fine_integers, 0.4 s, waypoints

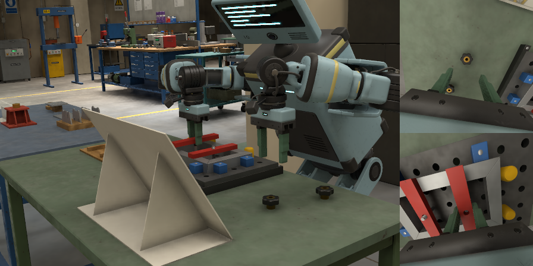R 496 -46 93, 0 0 -100, 1 -100 0, 28. L 544 375 137, 0 0 -100, 1 -100 0, 62. Base. Camera 1335 1242 465, -54 -81 -22, -83 56 -5
49642,-4558,9265,31394,105,-70,2786,54405,37527,13686,31405,150,65,6179,0,0,0

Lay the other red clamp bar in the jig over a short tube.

49640,-4558,8561,31406,286,-93,0,54367,37528,13662,31462,165,-34,6179,48,29,1
